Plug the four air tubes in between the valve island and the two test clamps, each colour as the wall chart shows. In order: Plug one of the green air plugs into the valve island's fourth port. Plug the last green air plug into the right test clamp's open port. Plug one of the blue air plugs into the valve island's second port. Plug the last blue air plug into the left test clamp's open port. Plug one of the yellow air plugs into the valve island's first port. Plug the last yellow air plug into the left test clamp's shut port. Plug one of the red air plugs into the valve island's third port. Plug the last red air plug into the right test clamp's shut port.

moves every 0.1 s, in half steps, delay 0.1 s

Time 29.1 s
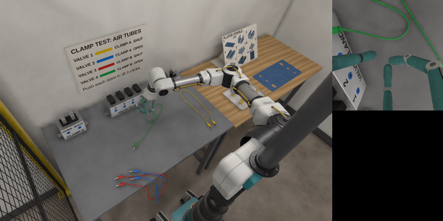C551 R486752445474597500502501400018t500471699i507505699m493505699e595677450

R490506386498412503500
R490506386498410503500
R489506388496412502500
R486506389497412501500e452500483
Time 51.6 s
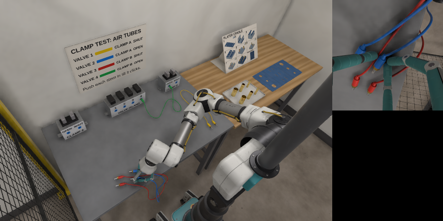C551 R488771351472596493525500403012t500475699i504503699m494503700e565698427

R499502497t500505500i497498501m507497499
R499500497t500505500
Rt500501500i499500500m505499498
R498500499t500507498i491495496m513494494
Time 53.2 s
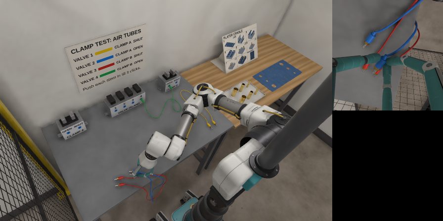C551 R487756351472596493525500403006t500480699i503501699m496501701e562690429

hold
hold
hold
hold
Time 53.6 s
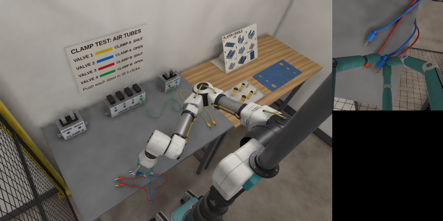C551 R487754351472596493525500403006t500480699i503501699m496501701e562689429

hold
hold
hold
hold
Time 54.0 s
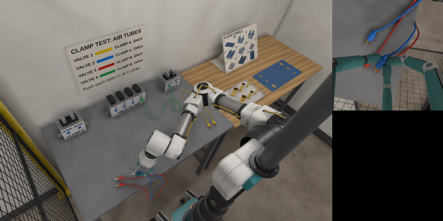C551 R487754351472596493525500403006t500480699i503501699m496501701e562689429

hold
hold
R499496497
R499490497
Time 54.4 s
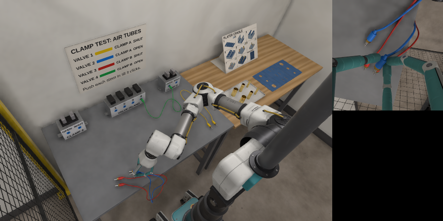C551 R487754351472596493525500403006t500480699i503501699m496501701e562689429

R498480499
R499472502
R494476520500508500500
R489482543500516500500
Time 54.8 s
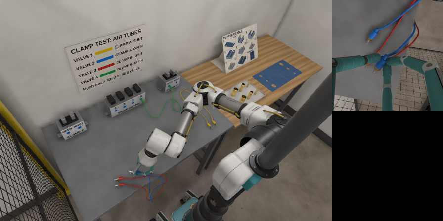C551 R487751351472596493525500403006t500480699i503501699m496501701e561688429

R482492576500528500500
R477500602503538499500
R475504620503544499500
R473506626502546501500
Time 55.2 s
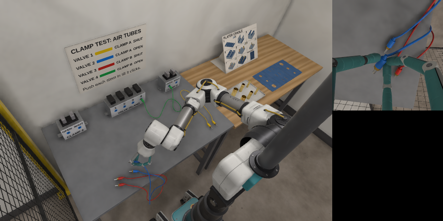C551 R484750365471596498508500400006t500480699i503501699m496501701e565686433

R472506627502548501500
R474506628502548501500
R472504627502548501500
R472502627502546501500
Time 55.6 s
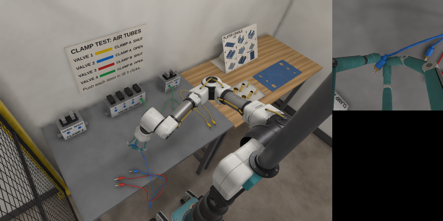C551 R479751388471596506480500402006t500480699i503501699m496501701e572686438

R472502627502546501500
R469502628502548501500
R469502628502548501500
R469504628502548501500
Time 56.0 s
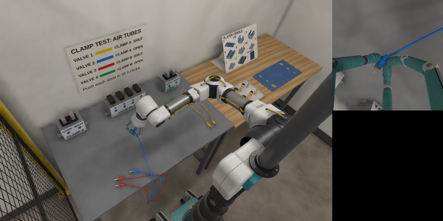C551 R474752411474596514453500412006t500480699i503501699m496501701e575686440

R469504628502548501500
R470508626502546501500e484490495
R467514617502540501500
R463520605502530501500
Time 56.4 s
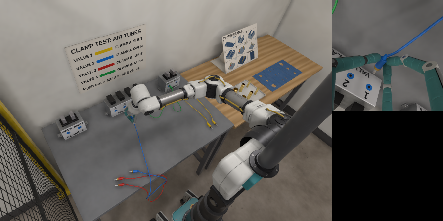C551 R469753434479596521430500428006t500480699i503501699m496501701e574685439

R464526581502518501500t500512497i483491493m520490491
R469528559504510501500t500514496i481490491m522488489
R477522532t500515495i479489490m524487488
R485514519t500513496i481490491m522488489
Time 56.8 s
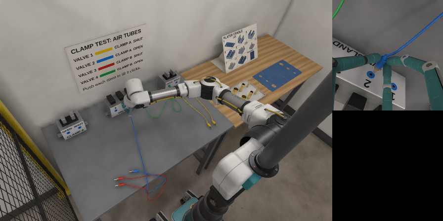C551 R464758449482596523423501437006t500480699i504501699m496501701e569685436

Rt500511497i484491493m519490491
hold
R499498497
hold
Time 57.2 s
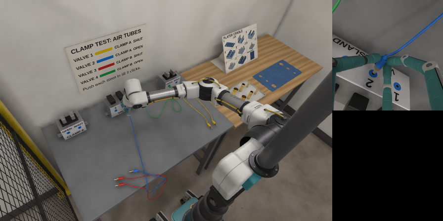C551 R462759451482595524423501437006t500480698i504502700m496501701e567686434

hold
hold
hold
R501498496
hold
